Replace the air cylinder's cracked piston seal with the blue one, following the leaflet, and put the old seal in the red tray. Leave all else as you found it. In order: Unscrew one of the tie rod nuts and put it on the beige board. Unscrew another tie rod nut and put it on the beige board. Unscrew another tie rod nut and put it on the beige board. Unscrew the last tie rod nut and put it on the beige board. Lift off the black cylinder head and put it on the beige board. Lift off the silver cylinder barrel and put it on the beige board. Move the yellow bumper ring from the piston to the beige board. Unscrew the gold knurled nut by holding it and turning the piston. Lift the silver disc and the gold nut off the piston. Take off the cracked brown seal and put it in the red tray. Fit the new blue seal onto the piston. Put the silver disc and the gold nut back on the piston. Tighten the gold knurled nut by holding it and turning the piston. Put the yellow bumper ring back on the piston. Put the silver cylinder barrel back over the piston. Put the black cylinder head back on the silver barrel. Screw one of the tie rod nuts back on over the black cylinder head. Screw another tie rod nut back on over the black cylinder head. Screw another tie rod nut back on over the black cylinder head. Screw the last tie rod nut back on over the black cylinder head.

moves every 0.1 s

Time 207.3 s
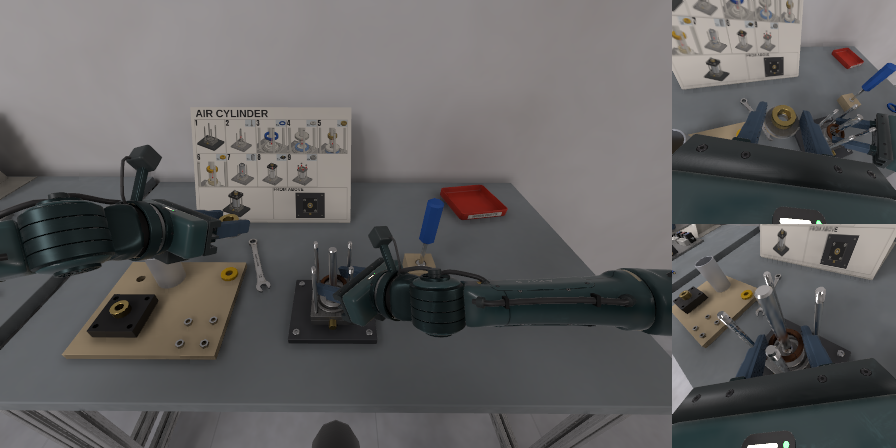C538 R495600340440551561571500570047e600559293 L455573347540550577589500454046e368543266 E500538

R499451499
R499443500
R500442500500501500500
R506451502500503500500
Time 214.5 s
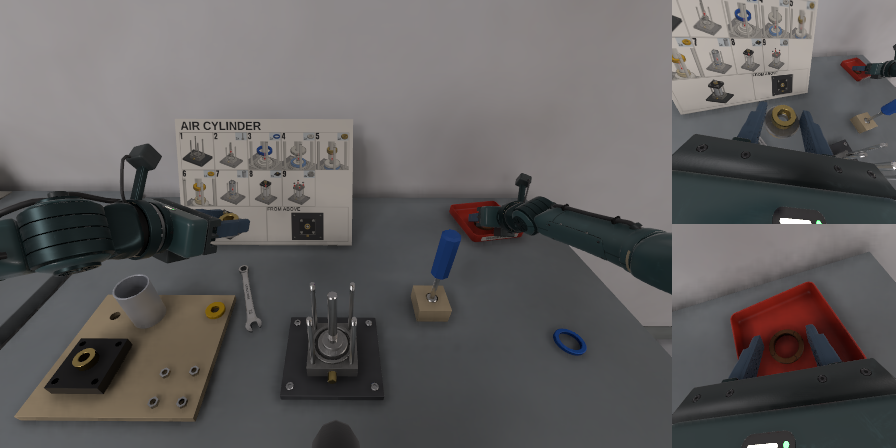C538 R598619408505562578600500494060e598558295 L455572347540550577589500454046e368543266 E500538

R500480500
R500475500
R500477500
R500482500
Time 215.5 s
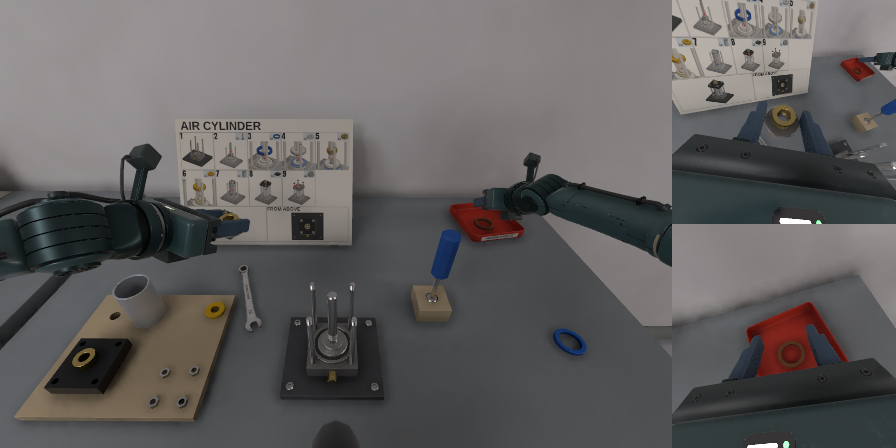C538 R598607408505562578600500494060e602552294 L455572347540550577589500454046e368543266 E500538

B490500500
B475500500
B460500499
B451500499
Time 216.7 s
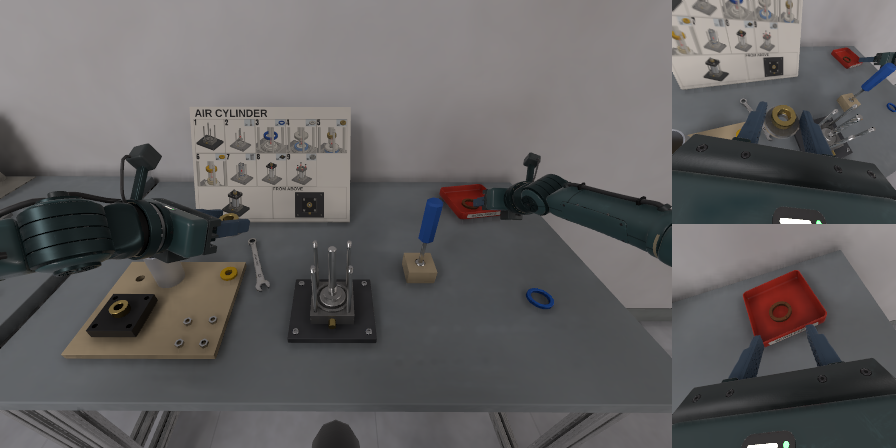C538 R598607408505562578600500494060e602552294 L455572347540550577589500454046e369543266 E500538

hold
R501501488500504500500
R501501473501508500505
R503503458502512499500
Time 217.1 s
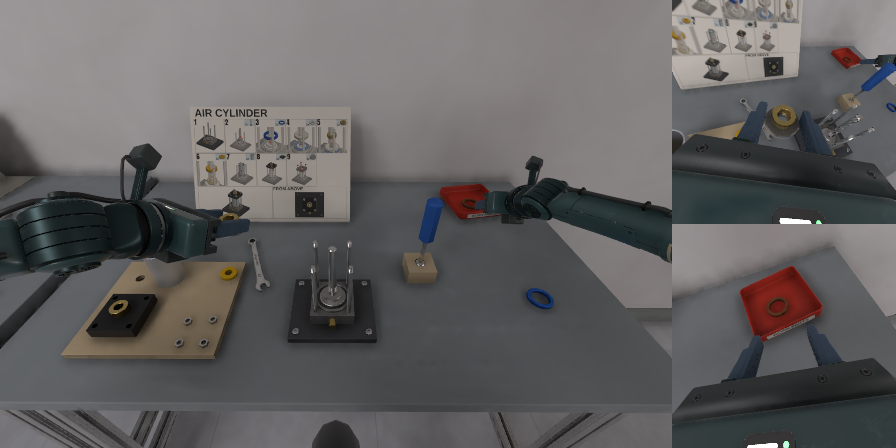C538 R598607403509562578599500488065e606551290 L455572347540550577589500454046e369543266 E500538

R504505449503515499500
R505504444504518499500
R504502443504518499500
R504502442504518499500
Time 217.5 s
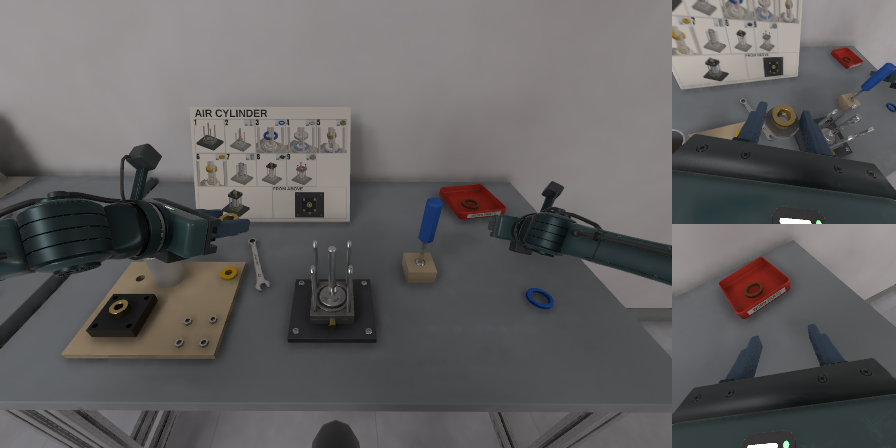C538 R599608381528558577594500466065e618553276 L455572347540550577589500454046e368543266 E500538

R504503441504518499505
R503505441503519498500
R502507442502518498500
R502506450502516498500
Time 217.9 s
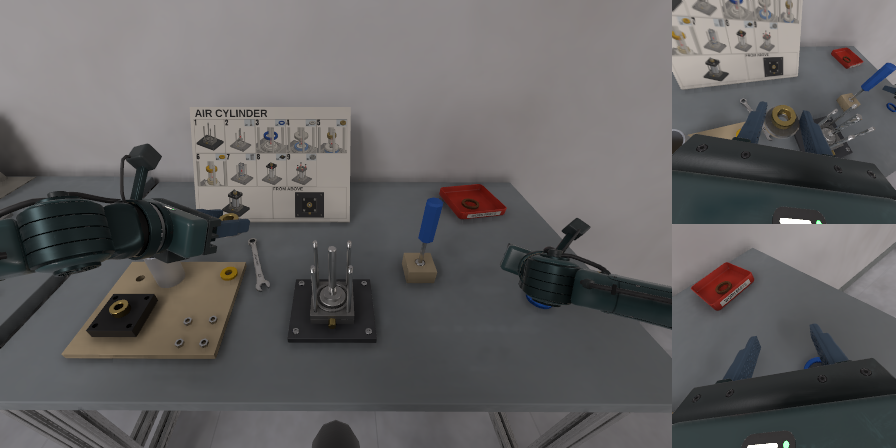C538 R600610357548553570582500443070e622555268 L455572347540550577589500454046e369543266 E500538

R502504458502514498500
R502502470501510499500e502499497
R502502481500506499503
R502502491
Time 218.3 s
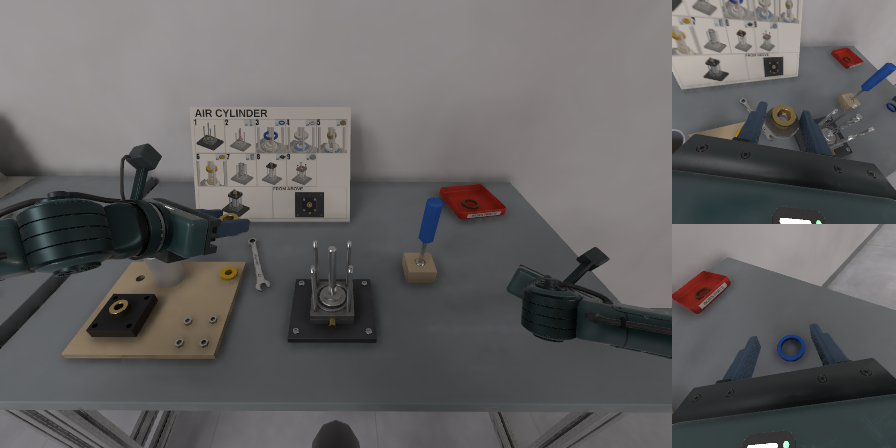C538 R600610344559550564573501432073e623555266 L455572347540550577589500454046e369543266 E500538

R500503496499501500494
hold
hold
hold
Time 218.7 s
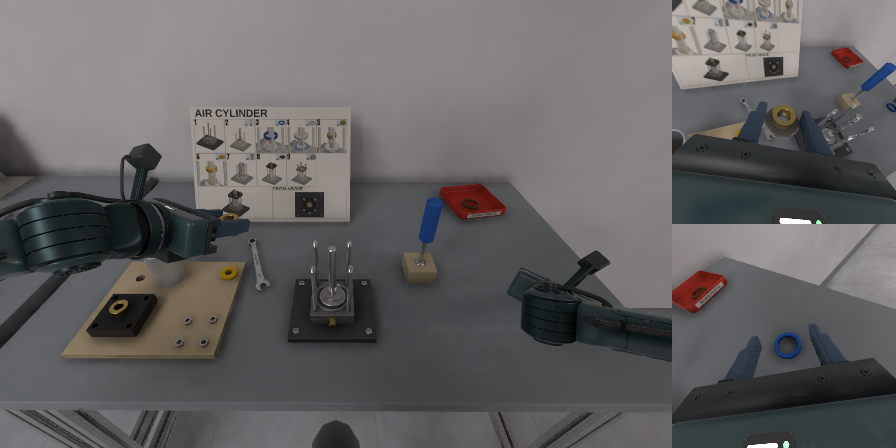C538 R600611343559550563573501431067e623556266 L455572347540550577589500454046e369543266 E500538

R502507502
R503514504
R505519506
R505519506
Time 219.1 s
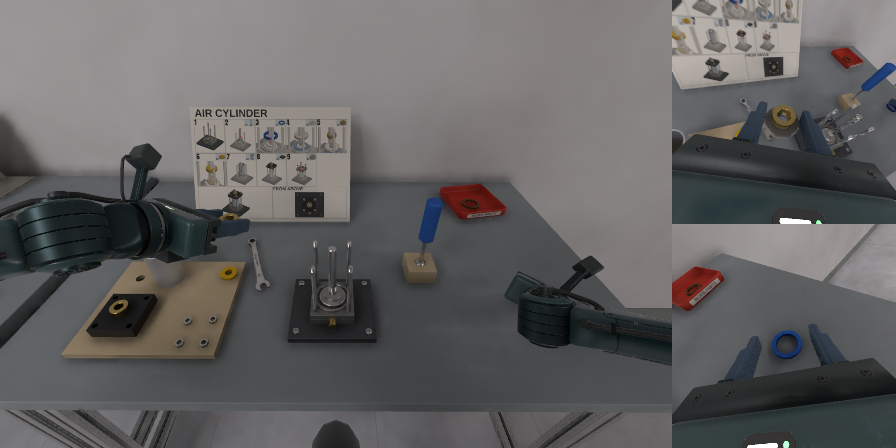C538 R602616344559550563572501431067e622557267 L455572347540550577589500454046e369543266 E500538

R504516504
R503511504
R502506502
R501503501
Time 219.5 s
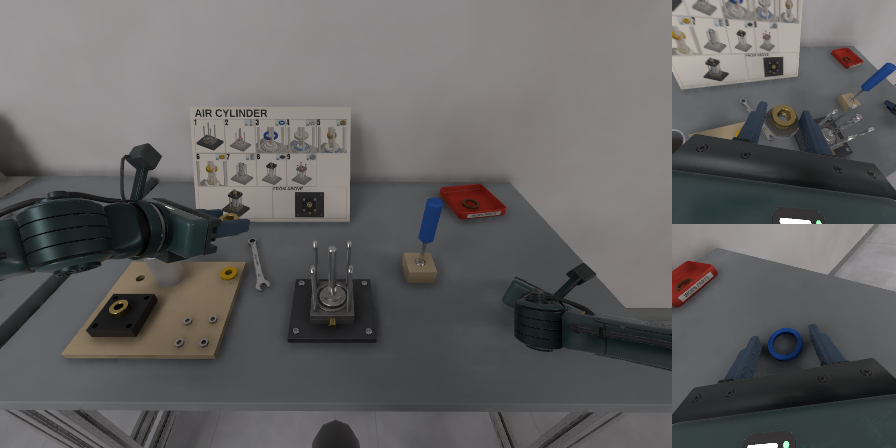C538 R603621346559550563572501431067e621559268 L455572347540550577589500454046e369543266 E500538

hold
hold
R500500500500500500460
R500500500500500500460
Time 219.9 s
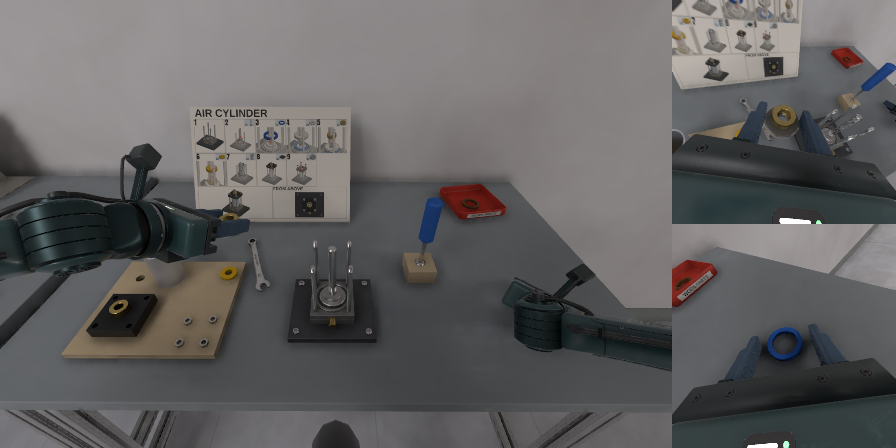C538 R603621346559551563573501431064e621559268 L455572347540550577589500454046e369543266 E500538

R500500500500500500460
R500500500500500500460
R500500500500500500460
R500500500500500500490
R500500500500500500490
R500500500500500500490
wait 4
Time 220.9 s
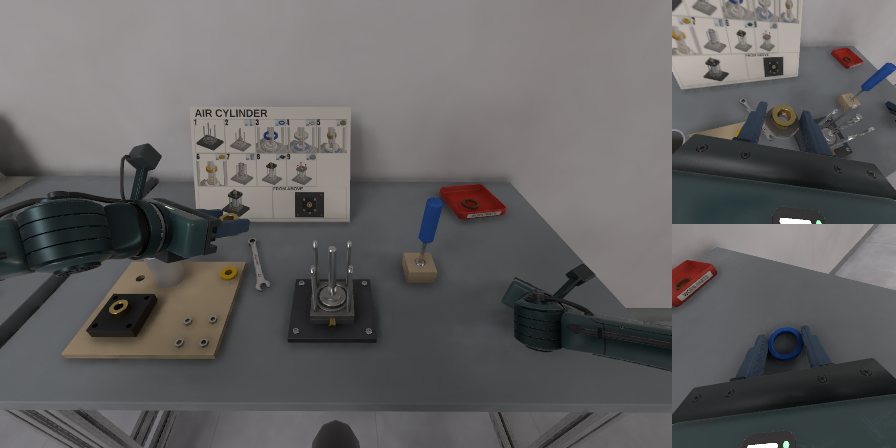C538 R603621346559550563573501431047e621559268 L455572347540550577589500454046e369543266 E500538

R500489500
R498476500500499500500
R489464500500495500500
R476459500500490500500
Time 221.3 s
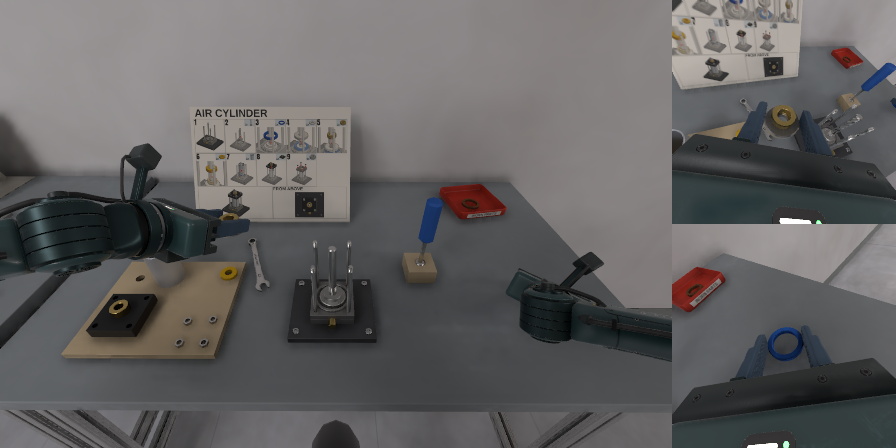C538 R601613346557551565575501433047e623556266 L455572347540550577589500454046e368543266 E500538

R462461500500485500500
R451467499500480500500
R445470498500478499500
R444471498500477500500e498490507
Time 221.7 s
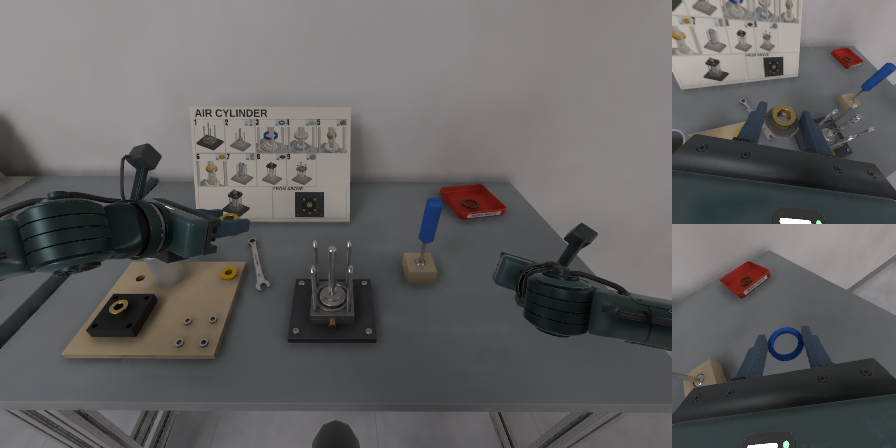C538 R582598345539551577589500455047e624553266 L455572347540550577589500454046e368543266 E500538

R445474499500477500500
R446475500500477500500
R447475500500477500500
R447475499500477501500
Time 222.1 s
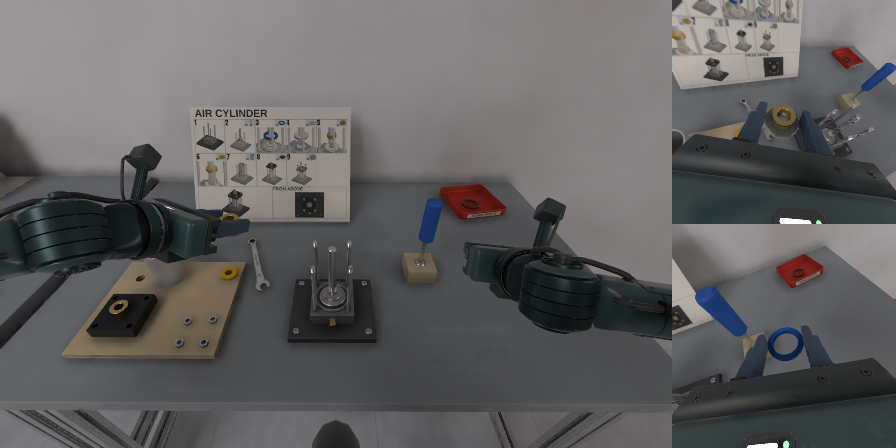C538 R560587345512551585599500486047e622549270 L455572347540550577589500454046e369543266 E500538

R446476498500477501500
R444477498500477500500
R443478497500477500500
R444478497500478500500
